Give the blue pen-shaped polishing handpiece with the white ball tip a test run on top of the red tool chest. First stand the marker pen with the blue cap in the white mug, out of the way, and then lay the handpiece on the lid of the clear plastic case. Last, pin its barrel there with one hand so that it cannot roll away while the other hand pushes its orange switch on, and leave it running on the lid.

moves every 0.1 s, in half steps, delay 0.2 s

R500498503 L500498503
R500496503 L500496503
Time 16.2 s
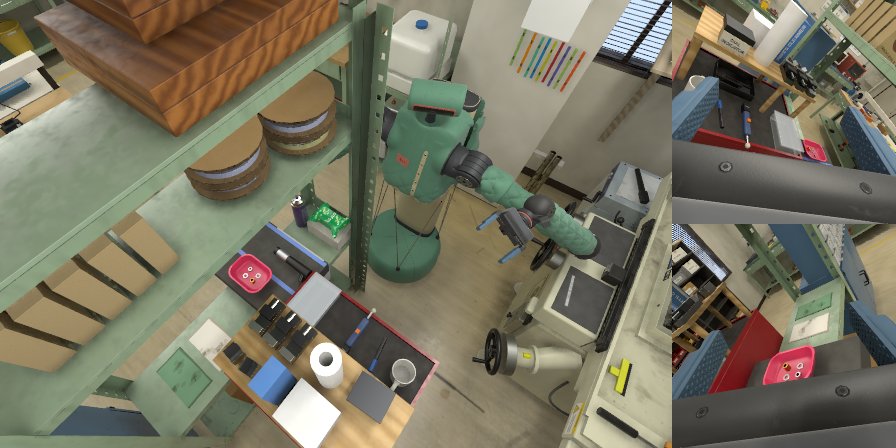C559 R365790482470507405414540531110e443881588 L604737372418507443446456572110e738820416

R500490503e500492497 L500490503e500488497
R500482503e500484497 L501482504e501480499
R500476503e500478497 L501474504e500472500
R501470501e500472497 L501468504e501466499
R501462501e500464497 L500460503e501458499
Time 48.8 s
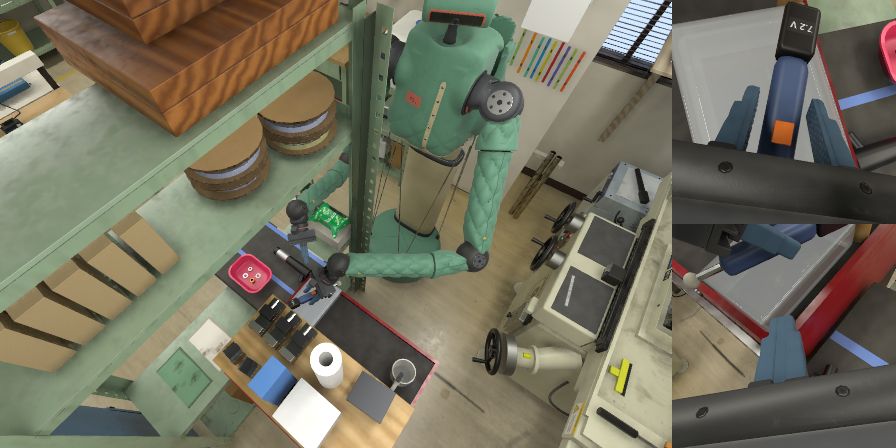C559 R455818399516556419402501482000e504830548 L457823365443577473458500591044e614793393

R498488482499496499500 L544464523
R494480458499492496500 L544468523
R489472434499488496500e458472420 L537474519501500499469
R489468420499484496500e452464406 L526486514
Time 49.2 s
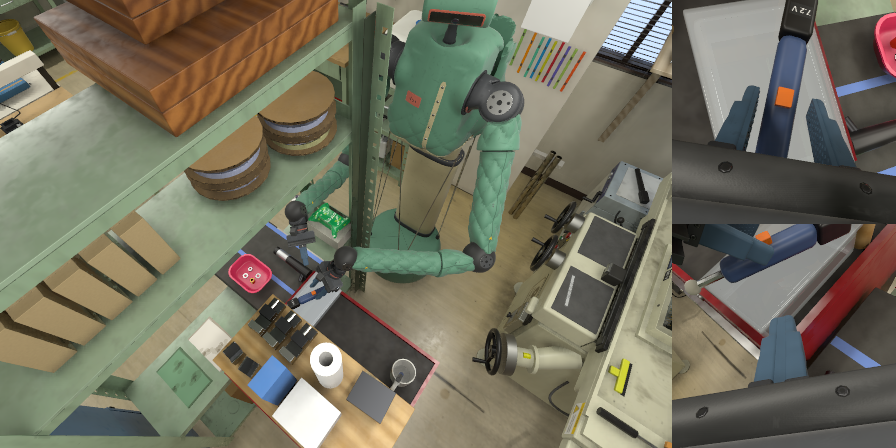C559 R454816393519555419402503479000e500829543 L466817369443578473457500590044e622794392

R495470417500482497500e448458407 L517492511
R503478425503478503500e448456413 L510494507
R509484436507476507500e449454420
R513490446510476510500e452454428 L503494506
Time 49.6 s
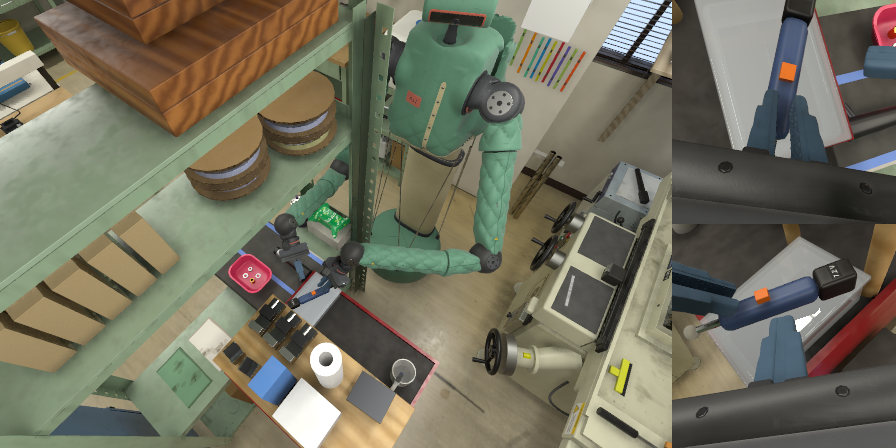C559 R453811375531556423406504465000e490821525 L470815371444578473457500590013e625793392

R514492455509478511500e458454434
R512494470506482508500
R507496484504490504500 L500498503
R501498496501496501500
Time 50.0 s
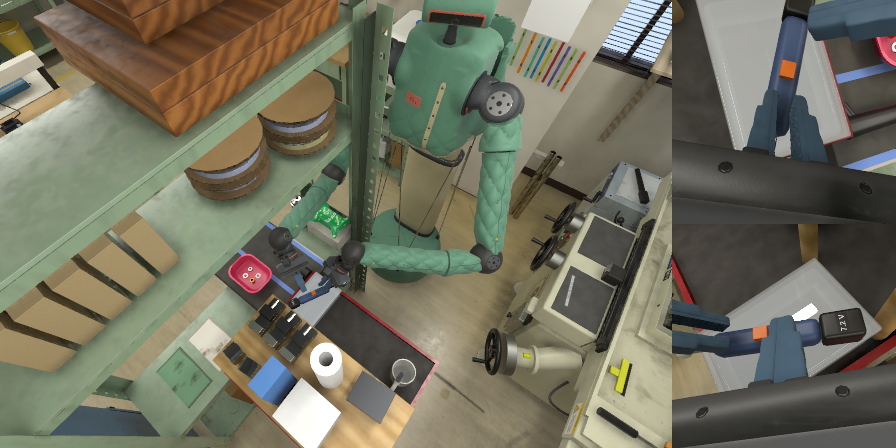C559 R455810365539563433413500450000e482813513 L470815371444578473457500590013e626793392

hold
hold
R500496503
hold
hold
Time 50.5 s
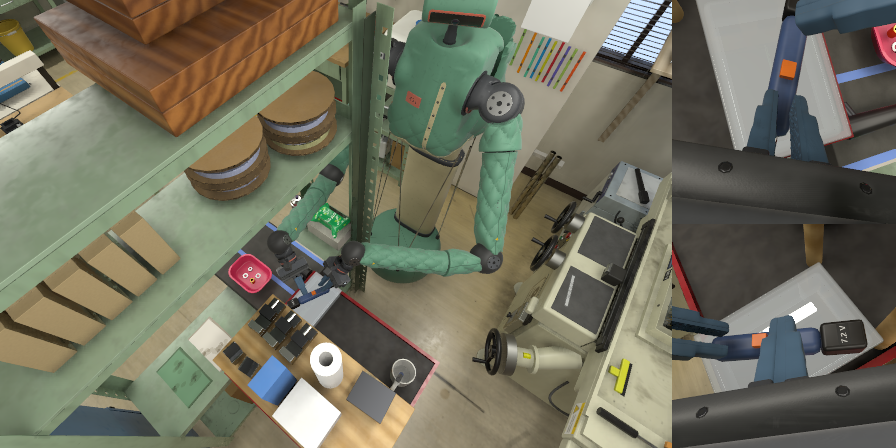C559 R456810364539564434414500449000e481812512 L470815371444578473457500590013e626793392

R500496503
R501494501 L497496503
hold
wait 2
R503506503 L503504503
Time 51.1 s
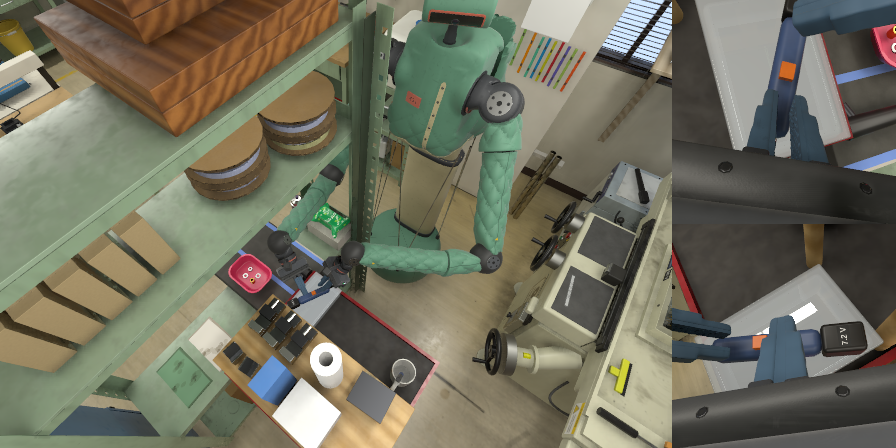C559 R456810363539564434414500449000e482812512 L470815371444578473457500590013e625793392

R506516503 L504510504499502501500
R510524501 L504512504
R513524501 L503512503
R511518503
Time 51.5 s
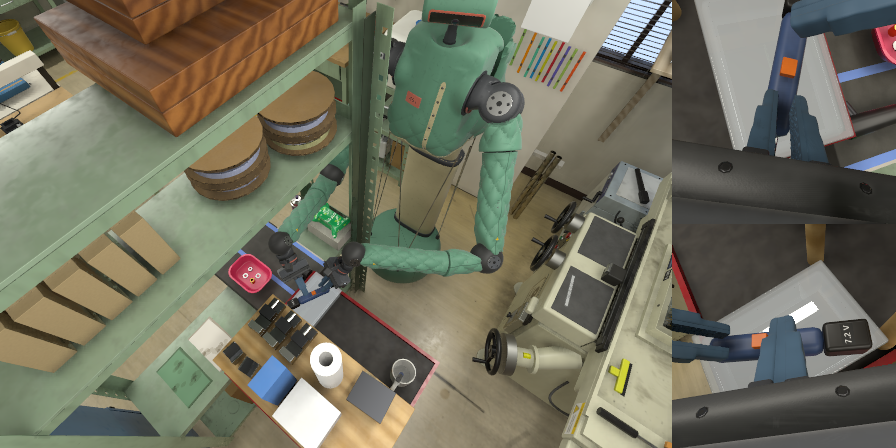C559 R457813363539564434414500449000e482813513 L470817371443578473458500591013e627794392

R509508506e510500490 L500502503
R511502508
R513500510
R513498510
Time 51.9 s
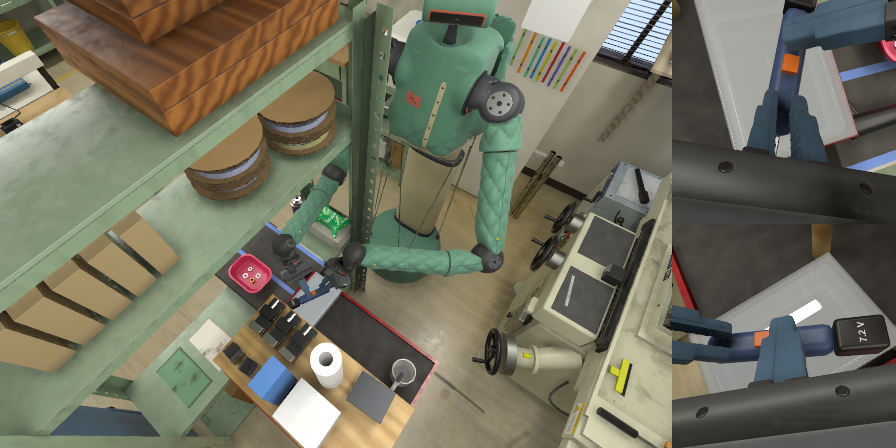C559 R460816364540564434414500449000e485814514 L471818371443577473458500591013e627794393

R513496510
R510496507
R506496506
hold
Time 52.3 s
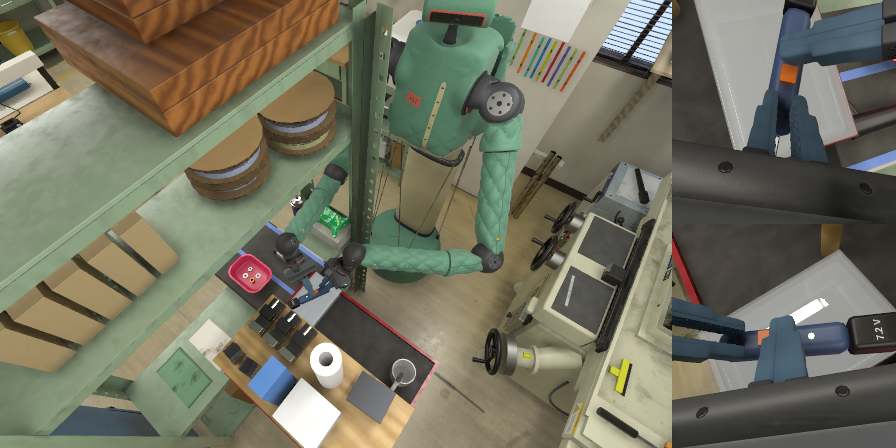C559 R462816365539564434414500449000e486815515 L471818371443577473458500591013e627794393

R500498503
R500498503
hold
hold
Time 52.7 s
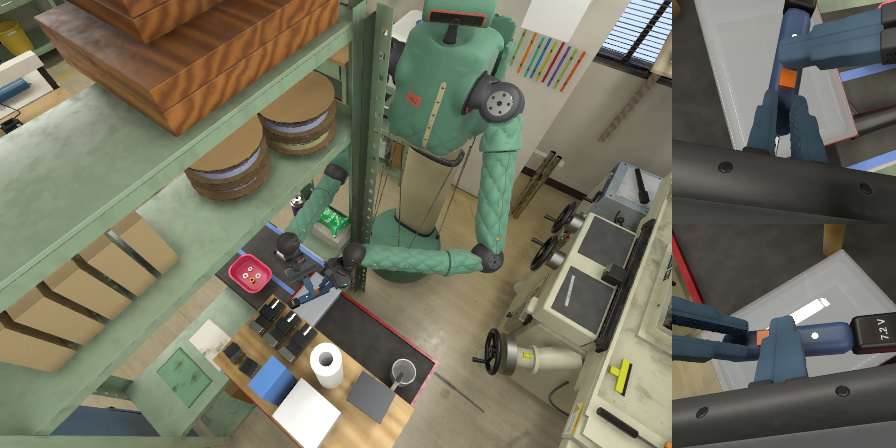C559 R463816365539564434414500449000e486816515 L471818371443577473458500591013e627794393

hold
hold
hold
hold
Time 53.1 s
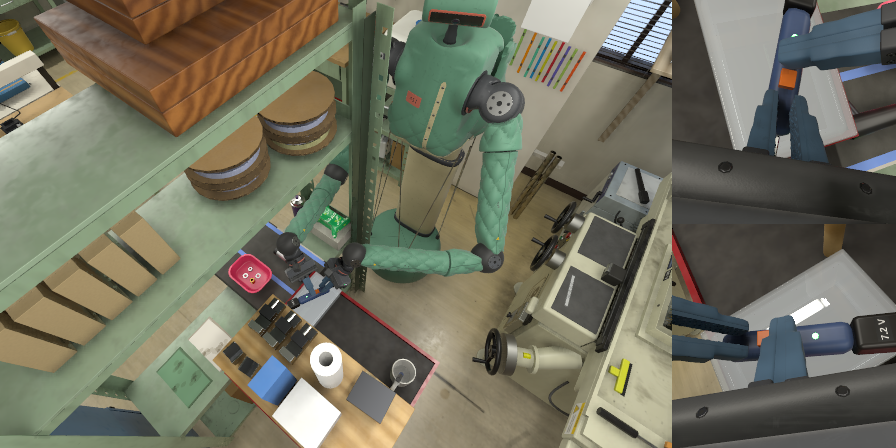C559 R463816365539564434414500449000e486816515 L471818371443577473458500591013e627794393

hold
hold
hold
hold
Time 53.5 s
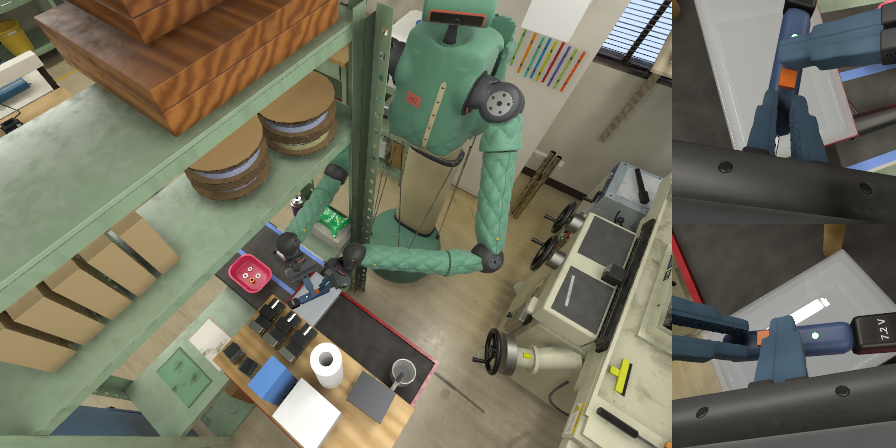C559 R463816365539564434414500449000e486816515 L471818371443577473458500591013e627794393

hold
hold
hold
hold
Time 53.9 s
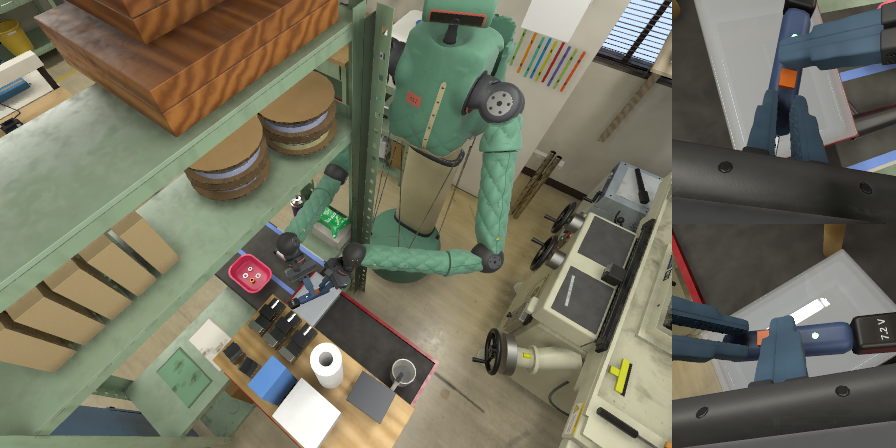C559 R463816365539564434414500449000e486816515 L471818371443577473458500591013e627794393

hold
hold
hold
hold
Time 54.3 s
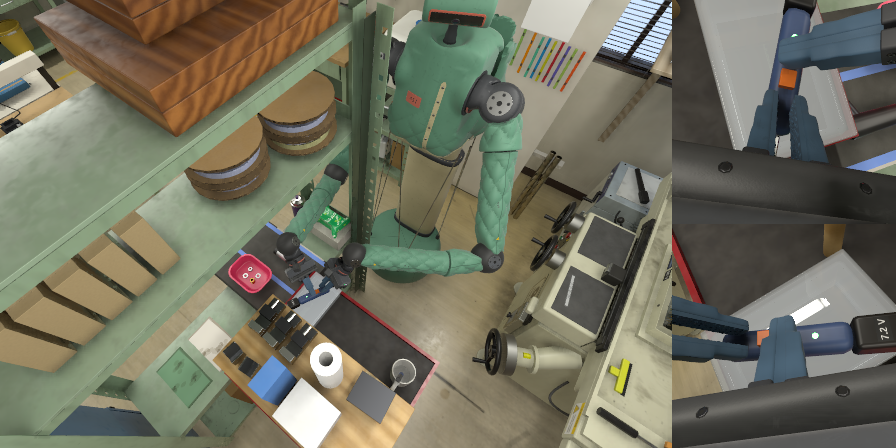C559 R463816365539564434414500449000e486816515 L471818371443577473458500591013e627794393

hold
hold
hold
hold
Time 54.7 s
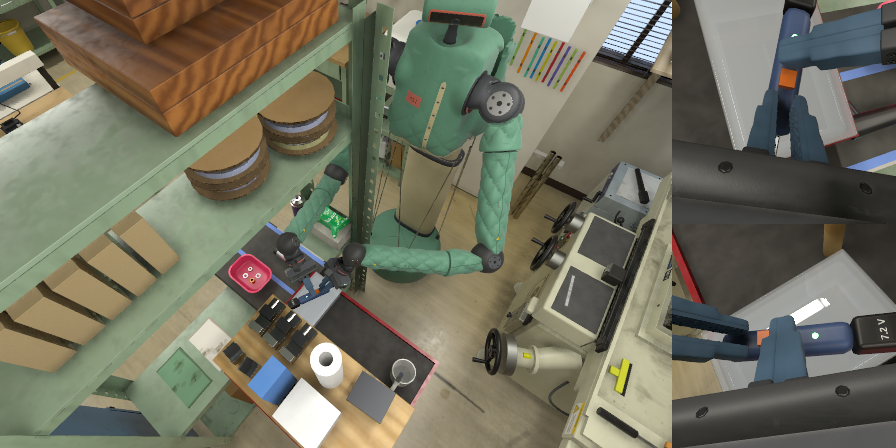C559 R463816365539564434414500449000e486816515 L471818371443577473458500591013e627794393

hold
hold
hold
hold
